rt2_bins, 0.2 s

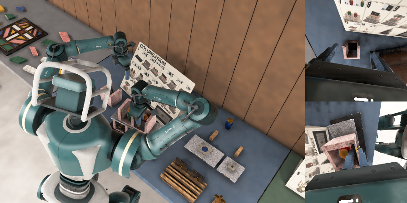R 276 -139 199, 0 0 -100, -100 10 0, 16. L 532 95 191, 1 0 -100, -51 -86 0, 104. Base. Camera -486 -507 1308, 61 25 -75, 42 -91 4

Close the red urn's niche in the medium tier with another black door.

0 128 128 133 128 128 128 217 128 128 128 128 128 128 14 128 128 128
